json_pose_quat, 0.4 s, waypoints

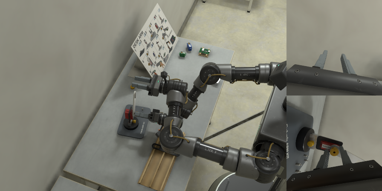R 729 81 116, 98 21 4, -14 48 87, 34. L 726 76 380, 98 21 4, 21 -95 -25, 44. Base. Camera 176 1032 1657, 30 -55 -78, -90 -43 -3
{"right": {"position": [0.729, 0.081, 0.116], "rotation": [0.581, 0.282, 0.634, 0.425], "gripper": 0.034}, "left": {"position": [0.726, 0.076, 0.380], "rotation": [0.164, -0.694, 0.016, -0.701], "gripper": 0.044}, "base": [0.000, 0.000, 0.000]}

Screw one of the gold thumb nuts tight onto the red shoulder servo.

{"right": {"rotation": [0.664, 0.126, 0.686, 0.267], "gripper": 0.000}}
